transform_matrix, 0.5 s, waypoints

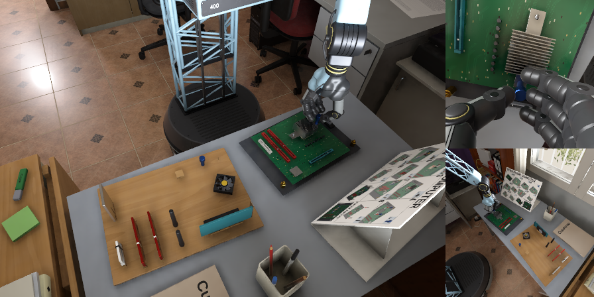R 663 91 822, 0 0 -100, -97 -25 0, 13, tips 0 -18 176, 30 10 176, 0 18 178, -30 11 176. Camera 1146 -508 1552, -55 27 -79, 45 89 -1
matrix: 0.255 -0.967 0.003 0.663 -0.967 -0.255 -0.001 0.091 0.002 -0.003 -1.000 0.822; gripper: 0.013; thumb: 0.000 -0.018 0.176; index: 0.030 0.010 0.176; middle: 0.000 0.018 0.178; ring: -0.030 0.011 0.176

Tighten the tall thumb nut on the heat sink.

matrix: 0.457 -0.890 0.003 0.662 -0.890 -0.457 -0.001 0.091 0.002 -0.002 -1.000 0.824; gripper: 0.019; thumb: 0.000 -0.022 0.176; index: 0.030 0.013 0.176; middle: 0.000 0.022 0.178; ring: -0.030 0.014 0.176
